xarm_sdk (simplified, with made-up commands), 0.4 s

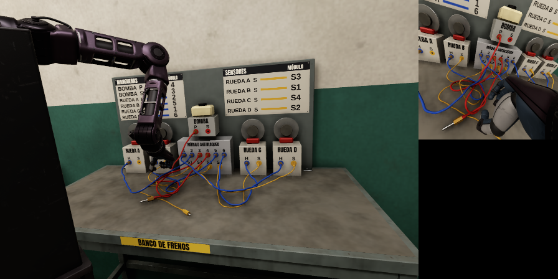R 35 -442 136, 41 10 -91, 16 -99 -4, 13, tips 14 21 90, 15 57 92, 5 37 62, -8 34 55, -18 33 50. Base. Camera -701 -34 423, 72 -66 -22, -68 -73 -7
arm.set_servo_cartesian([35.1, -442.3, 136.2, -177.5, -24.7, 8.4])
arm.set_gripper_position(136)
arm.move_thumb(14.4, 21.5, 90.3)
arm.move_index(14.5, 57.4, 91.6)
arm.move_middle(5.2, 36.5, 62.5)
arm.move_ring(-8.1, 34.1, 55.4)
arm.move_little(-18.0, 33.2, 49.6)
base.move(0.0, 0.0, 0.0)

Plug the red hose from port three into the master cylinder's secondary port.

arm.set_servo_cartesian([42.1, -441.2, 118.5, -179.3, -24.9, 22.8])
arm.set_gripper_position(139)
arm.move_thumb(14.4, 21.3, 90.3)
arm.move_middle(5.2, 36.6, 62.6)
arm.move_ring(-8.2, 34.3, 54.6)
arm.move_little(-17.7, 33.4, 49.0)
